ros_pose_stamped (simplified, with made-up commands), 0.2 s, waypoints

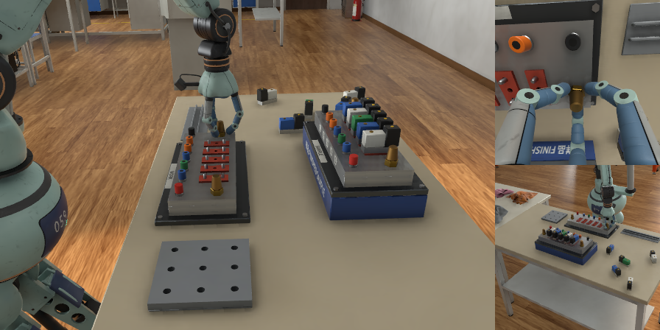R 397 231 883, 0 0 -100, 59 81 0, 26, tips 0 -20 147, 18 10 147, -18 11 147. Base. Camera 381 -812 1294, 7 89 -44, 100 -9 -2
pose: {position: {x: 0.3973, y: 0.2307, z: 0.8828}, orientation: {x: 0.309, y: 0.951, z: -0.001, w: 0.002}}
gripper: {position: 0.0256}
thumb: {thumb_x: 0.0000, thumb_y: -0.0203, thumb_z: 0.1466}
index: {index_x: 0.0180, index_y: 0.0101, index_z: 0.1466}
middle: {middle_x: -0.0184, middle_y: 0.0109, middle_z: 0.1468}
base: {forward: 0.0000, left: 0.0000, turn_left: 0.000}

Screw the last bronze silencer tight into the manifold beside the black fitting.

pose: {position: {x: 0.3971, y: 0.2304, z: 0.8831}, orientation: {x: 0.309, y: 0.951, z: -0.001, w: 0.002}}
gripper: {position: 0.0159}
thumb: {thumb_x: 0.0000, thumb_y: -0.0151, thumb_z: 0.1466}
index: {index_x: 0.0135, index_y: 0.0078, index_z: 0.1468}
middle: {middle_x: -0.0144, middle_y: 0.0085, middle_z: 0.1469}
